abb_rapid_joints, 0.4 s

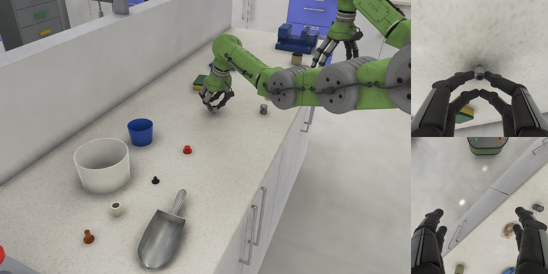R joints -9 49 39 26 118 151 37, 666 -104 175, 0 0 -100, 0 100 0, 126, tips 18 -74 147, 18 74 147, -18 74 147, -18 -74 147. L joints 10 62 -8 44 153 92 62, 773 313 33, 34 6 -94, -15 99 0, 14, tips 18 14 146, 18 -15 146, -18 -6 143, -18 6 143. Torso joints 731. Camera -265 704 630, 78 -28 -56, -33 -94 1
T_ROB_R: MoveAbsJ [-9.0,48.9,39.4,25.6,117.6,150.6,36.7], vmax, fine, tool0;
T_ROB_R: g_MoveTo 126.1;
T_ROB_R: Set_thumb [18.4,-73.8,146.7];
T_ROB_R: Set_index [18.4,73.7,146.7];
T_ROB_R: Set_middle [-18.4,73.7,146.7];
T_ROB_R: Set_ring [-18.4,-73.7,146.7];
T_ROB_L: MoveAbsJ [9.5,62.0,-8.5,44.0,152.6,92.1,61.9], vmax, fine, tool0;
T_ROB_L: g_MoveTo 13.6;
T_ROB_L: Set_thumb [18.4,14.4,146.3];
T_ROB_L: Set_index [18.4,-15.3,146.2];
T_ROB_L: Set_middle [-18.4,-6.4,143.1];
T_ROB_L: Set_ring [-18.4,6.4,143.1];
Set_torso [731.5];

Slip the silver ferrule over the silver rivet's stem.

T_ROB_R: MoveAbsJ [-9.0,48.9,39.3,25.6,117.7,150.6,36.7], vmax, fine, tool0;
T_ROB_L: MoveAbsJ [9.5,62.0,-8.5,43.9,152.7,91.9,61.9], vmax, fine, tool0;
T_ROB_L: g_MoveTo 16.0;
T_ROB_L: Set_thumb [18.4,15.5,146.4];
T_ROB_L: Set_index [18.4,-16.3,146.2];
T_ROB_L: Set_middle [-18.4,-7.5,143.2];
T_ROB_L: Set_ring [-18.4,7.5,143.2];
